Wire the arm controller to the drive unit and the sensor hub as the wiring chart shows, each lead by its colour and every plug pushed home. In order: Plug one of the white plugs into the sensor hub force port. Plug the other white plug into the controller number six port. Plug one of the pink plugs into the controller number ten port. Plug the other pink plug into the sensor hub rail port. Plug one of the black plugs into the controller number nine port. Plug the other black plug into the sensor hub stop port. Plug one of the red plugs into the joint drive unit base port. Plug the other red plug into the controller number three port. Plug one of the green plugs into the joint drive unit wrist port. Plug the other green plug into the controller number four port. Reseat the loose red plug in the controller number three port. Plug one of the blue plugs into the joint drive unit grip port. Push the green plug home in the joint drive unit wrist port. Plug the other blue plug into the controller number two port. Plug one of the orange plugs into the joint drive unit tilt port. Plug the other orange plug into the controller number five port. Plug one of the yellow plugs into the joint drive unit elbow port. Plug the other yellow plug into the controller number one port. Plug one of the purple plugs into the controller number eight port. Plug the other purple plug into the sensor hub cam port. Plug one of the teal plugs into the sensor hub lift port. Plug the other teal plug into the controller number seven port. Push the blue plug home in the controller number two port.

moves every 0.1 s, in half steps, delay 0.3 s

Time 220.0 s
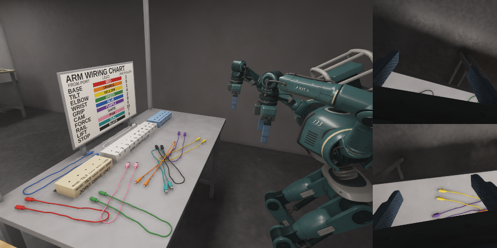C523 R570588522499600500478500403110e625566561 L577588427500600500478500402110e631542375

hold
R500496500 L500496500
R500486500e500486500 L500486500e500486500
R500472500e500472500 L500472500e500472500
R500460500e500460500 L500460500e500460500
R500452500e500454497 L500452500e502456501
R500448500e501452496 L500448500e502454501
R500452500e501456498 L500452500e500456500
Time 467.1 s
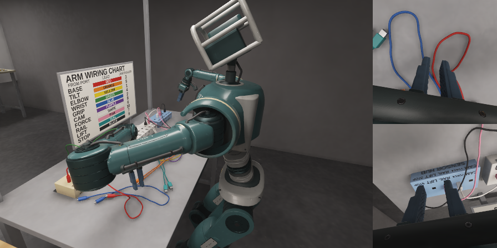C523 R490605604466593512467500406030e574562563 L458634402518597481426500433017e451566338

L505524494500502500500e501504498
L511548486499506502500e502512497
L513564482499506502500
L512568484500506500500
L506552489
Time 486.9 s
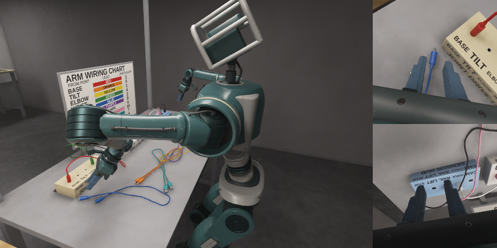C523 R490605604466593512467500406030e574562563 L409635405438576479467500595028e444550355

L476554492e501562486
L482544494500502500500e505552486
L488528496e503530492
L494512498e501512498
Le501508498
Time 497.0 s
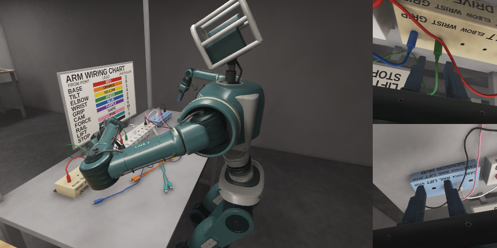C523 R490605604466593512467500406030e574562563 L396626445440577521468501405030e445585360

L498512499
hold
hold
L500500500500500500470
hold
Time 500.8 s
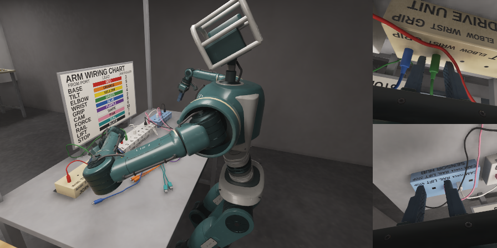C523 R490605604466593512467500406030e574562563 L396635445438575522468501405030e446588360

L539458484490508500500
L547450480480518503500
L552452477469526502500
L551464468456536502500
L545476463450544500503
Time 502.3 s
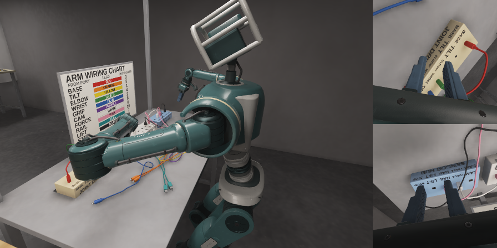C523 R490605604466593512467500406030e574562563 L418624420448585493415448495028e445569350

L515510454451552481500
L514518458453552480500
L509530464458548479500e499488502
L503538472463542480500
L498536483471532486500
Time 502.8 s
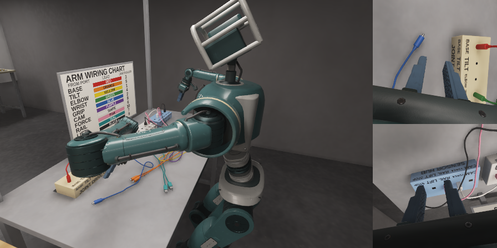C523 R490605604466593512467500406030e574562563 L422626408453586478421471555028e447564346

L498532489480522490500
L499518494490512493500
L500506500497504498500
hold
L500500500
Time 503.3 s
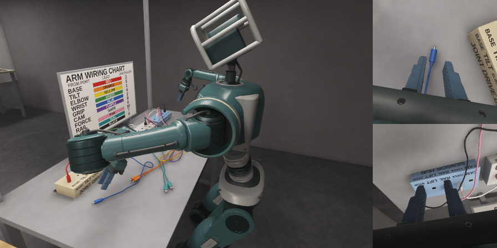C523 R490605604466593512467500406030e574562563 L423635402457584468440500580028e446564348

L498504499
L492522494
L484542491500498500500
L480556487499498502500
L481556489500498503500
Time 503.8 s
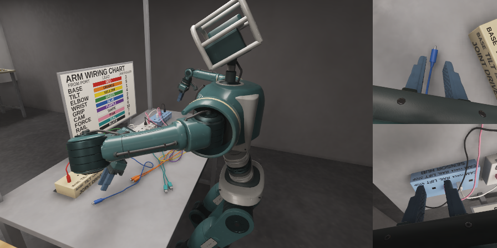C523 R490605604466593512467500406030e574562563 L423635402457584468441500581028e446564348

L486544489
L490530493
hold
L500504500
L500500500500500500472
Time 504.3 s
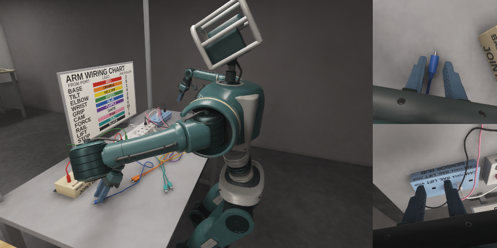C523 R490605604466593512467500406030e574562563 L418648399456584467439499580028e446570349

hold
hold
hold
hold
hold
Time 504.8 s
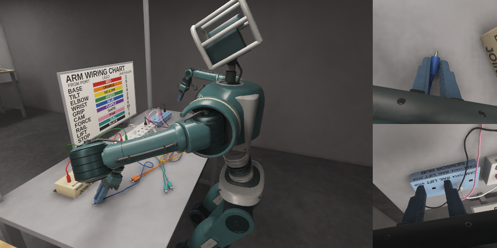C523 R490605604466593512467500406030e574562563 L418649399456584467439499580016e446571349

L502484501502500501500
L504468505503498502500
L506448509506494505500
L509434514511488506500
L512418524519478511500e502468491
L515406531529470519500e502466494
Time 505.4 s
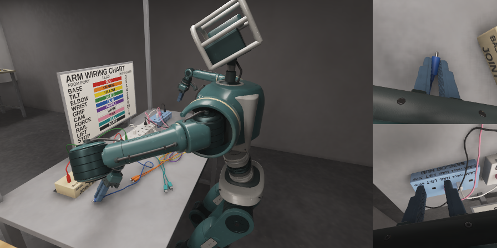C523 R490605604466593512467500406030e574562563 L418646399456584468439498579013e446569348

L516400539538462523500
L514398545545456523500
L515400551549454521500
L517406558551454523500
L520428570552452521500
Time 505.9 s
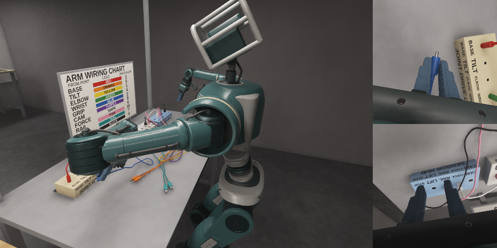C523 R490605604466593512467500406030e574562563 L421627405452584475428478565013e447562346

L522450584554452518500e476494559
L525476598555454516500e473504577
L526496609556454514500e474504593
L527514612559456511500e481510600
L524522615560456510500e485526598
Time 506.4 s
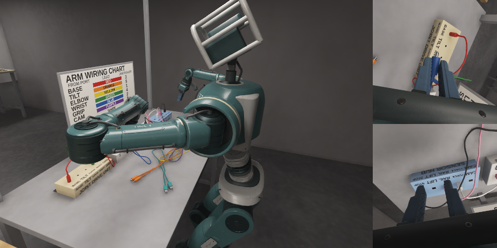C523 R490605604466593512467500406030e574562563 L426604421443582490418444513013e444558353

L517534612561458508500
L507544608561458508500
L495554604562460506500
L487562598562464504500
L473564587557468500500
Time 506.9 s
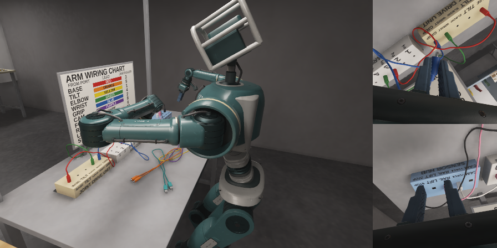C523 R490605604466593512467500406030e574563563 L433605449435576506432446451013e439564379

L461560576550472500500
L450552557540478500500
L447542541530486500500
L451530526520492500500
L460520517512496501500
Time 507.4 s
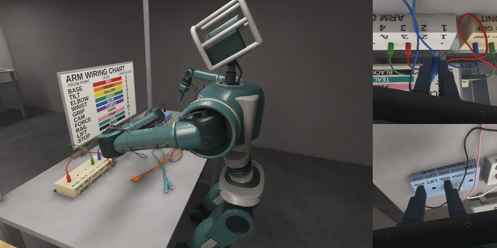C523 R490605604466593512467500406030e574563563 L430620475428567521457482411013e443583394

L477510508504498501500
L492504501
hold
hold
hold
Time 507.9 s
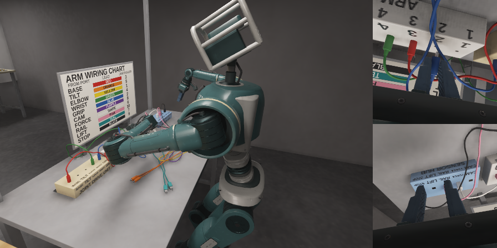C523 R490605604466593512467500406030e574563563 L418629484426562526467501406013e446589396

L489504504501500506500
L480510507503500510500
L476516509503500512500
L476514509503500512500
L477512508504500508500
L481510506504500505500
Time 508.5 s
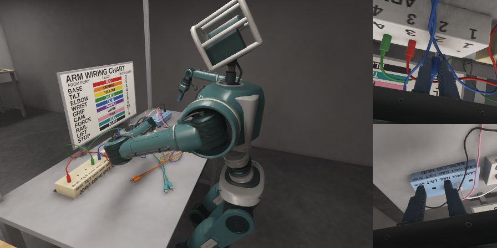C523 R490605604466593512467500406030e574563563 L415630485423558527467501406013e446590396

L485508504
L490506503
L499508502
L503510500
L499510502
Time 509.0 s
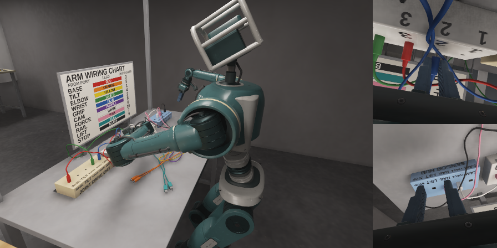C523 R490605604466593512467500406030e574563563 L410633486420553528467501405013e447592397

L493510500
L494512501e502496504
L497514500
L498518499
L498520499
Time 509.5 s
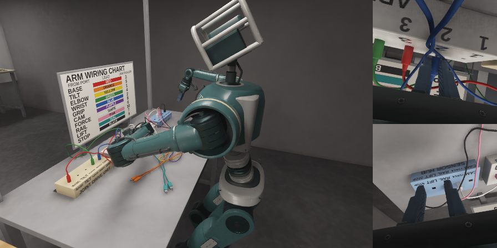C523 R490605604466593512467500406030e574563563 L410634487420553528467501406013e448593398

L497522500
L497524500
hold
L497520500498500496500
hold
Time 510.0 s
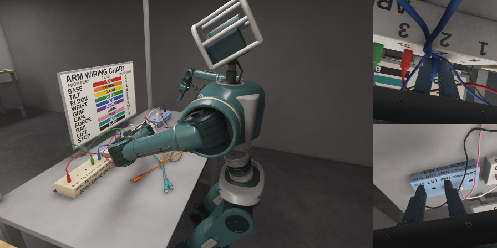C523 R490605604466593512467500406030e574562563 L410636487419552528467501405013e448593398

hold
hold
L497502500500500500500
hold
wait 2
L500500500
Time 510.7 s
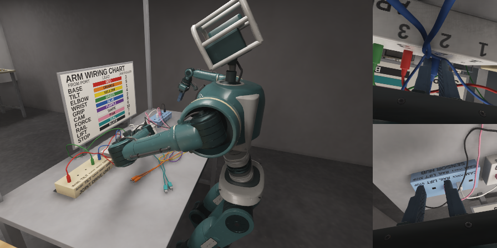C523 R490605604466593512467500406030e574562563 L410636487419551528467501405013e448593398

hold
hold
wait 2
L500500500500500500517
hold
hold
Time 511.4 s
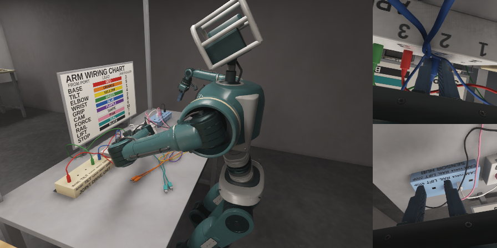C523 R490605604466593512467500406030e574562563 L410636487419551528467501405013e448593398

hold
hold
hold
L505502496500500497500
L515500494498500496500
L531488488496502495500
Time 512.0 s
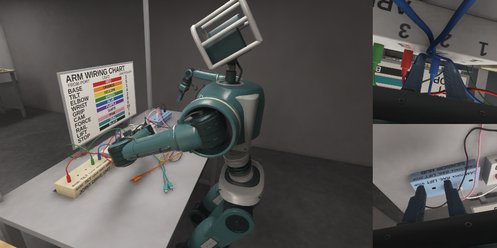C523 R490605604466593512467500406030e574562563 L411636487419551528467501405030e448593398

L551470485494504495500
L566456484488512493500e487476488
L584450485481520489500e483464490
L594452487472532484483
L601456498465544479500
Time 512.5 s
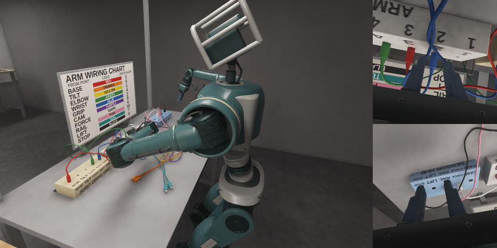C523 R490605604466593512467500406030e574562563 L419632484422555528465499406030e448593396

L604462507462552477500
L606466514462558477500
L609474518468564476500e495462521
L609482518474568478500e495468516
L609496518481572479500
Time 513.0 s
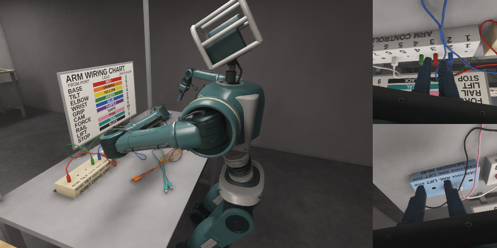C523 R490605604466593512467500406030e574562563 L444621483444575534433483428013e444583395

L610512519485574479500
L610526517493572480500
L608534515499572482500
L595544513502566484500
L576552514507558488500
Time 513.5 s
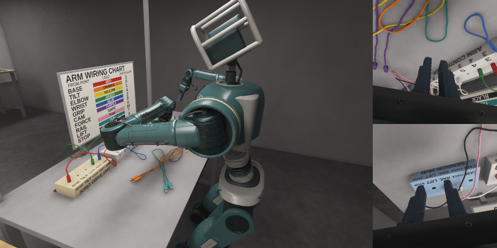C523 R490605604466593512467500406030e574563563 L469619487479589541403487478013e443578399

L554552515508544489500
L533546512509530492500
L518532509505518496500
L508516503501508498500
hold
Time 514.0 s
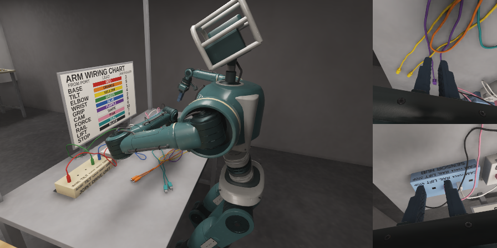C523 R490605604466593512467500406030e574563563 L492631491517588545406500535013e446587400

hold
hold
L496520499500510500500
L496544499502518501500
L498558503502518501500
L502558507500516500500e509518504
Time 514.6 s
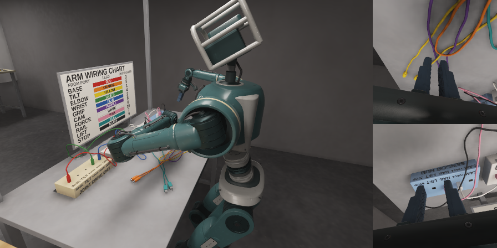C523 R490605604466593512467500406030e574563563 L494634491520587545408501540013e447590400

L504546508e510514507
L502530507500504500500e506510505
L502514504
hold
L500500500
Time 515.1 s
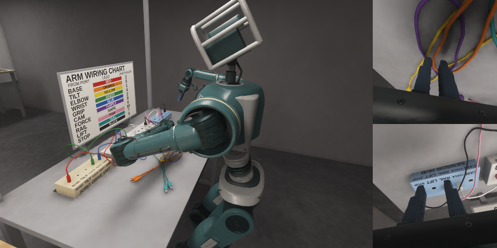C523 R490605604466593512467500406030e574562563 L494647492526587542415501552013e449595400

L500500500500500500487
hold
hold
hold
hold
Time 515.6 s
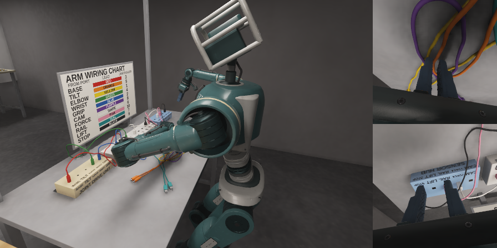C523 R490605604466593512467500406030e574562563 L494649493526587542415500553010e450595401

hold
L498486499
L498468499
L497450500
L498436509
L503422527
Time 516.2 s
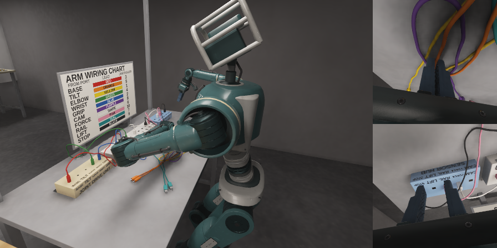C523 R490605604466593512467500406030e574562563 L494647493526587542415500553003e450595401

L509412542
L510406550
L509400552503498500500
L503394537507498500500e499442532
L495390516510500500500
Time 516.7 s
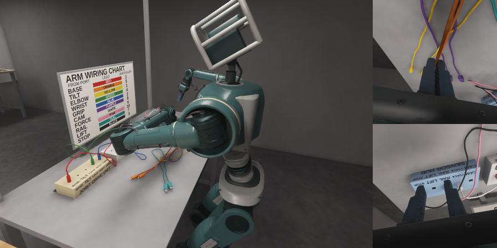C523 R490605604466593512467500406030e574562563 L495628499526587542415500553003e448587406

L488386499513500500500
L485384486514498498500
L483382482514498498500
L482380484516498499500
L482380484516498499500
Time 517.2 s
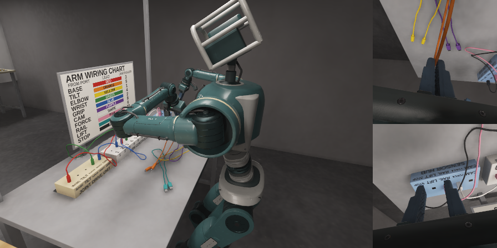C523 R490605604466593512467500406030e574562563 L494599504526583549415497552003e447573413

L481380481516498499500
L479382477516498499500e492448474
L480382473516498499500
L477382471516498499500
L477384468516500499500
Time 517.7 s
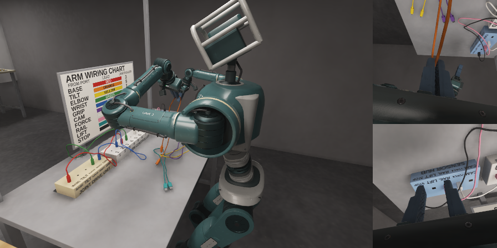C523 R490605604466593511467500406030e574562563 L489567499526575560413490549003e444561407

L470390460514502501500
L466398455512504504500
L459418447508510513500
L456440442504518525500
L450468433498530536500
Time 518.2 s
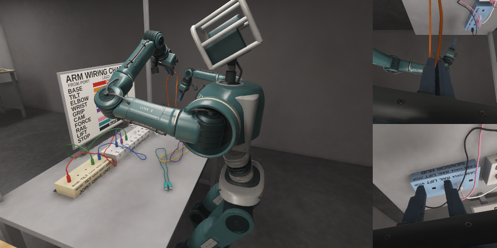C523 R490605604466593512467500406030e574562563 L482537490526567570413484547003e443549400

L448490426493538542500
L447504421491542546500
L448506416490546547500e498490456
L448508416489548544500e501476441
L450512420489548542500e506468428
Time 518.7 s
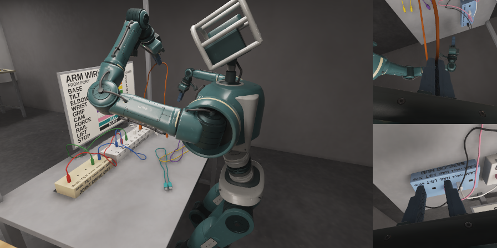C523 R490605604466593512467500406030e574562563 L470527473523573564435462566003e442543392

L454526424489542534500e510474420
L458544426490536527500e509492417
L463568433494524518500e504524418
L468588436496514509500e500554423
L474602438498506503500e504572421
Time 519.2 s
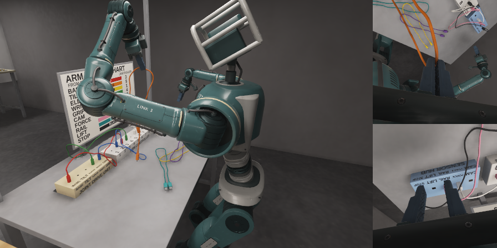C523 R490605604466593511467500406030e574562563 L458530454517585550479453586003e443538375

L478606439499502502500
L482604440
L484600438
L485598436
L485596436e551544418
